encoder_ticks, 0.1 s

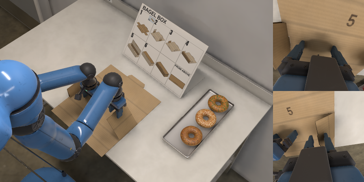R joints -14 9 89 0 -98 15, 478 -114 92, 0 0 -100, -2 -100 0, 38. L joints -22 14 67 0 -82 22, 483 52 15, 0 0 -100, -1 -100 0, 94. Torso joints 816. Base. Camera -57 -720 1356, 44 39 -81, 67 -74 0
1885,2147,3064,2046,934,2221,38,1798,2213,2816,2048,1115,2294,94,816,0,0,2048

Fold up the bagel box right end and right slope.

1862,2157,3021,2046,967,2243,38,1800,2215,2798,2050,1129,2292,94,816,0,0,2048
